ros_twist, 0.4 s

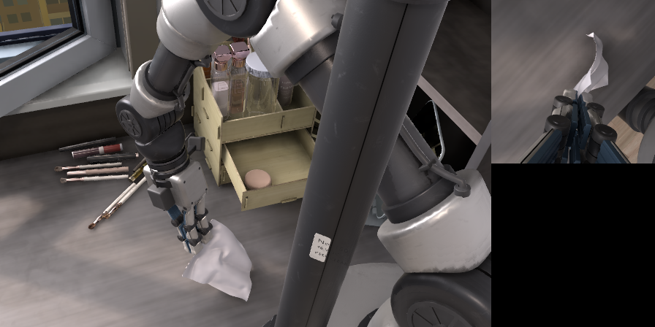R 176 366 118, -4 -31 -95, -20 -93 31, 1. Camera -296 117 845, 66 24 -71, 41 -91 7

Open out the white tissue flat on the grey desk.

twist: {linear: {x: -0.005, y: 0.024, z: -0.031}, angular: {x: -0.32, y: 0.05, z: 0.59}}
gripper: {position: 0.000}
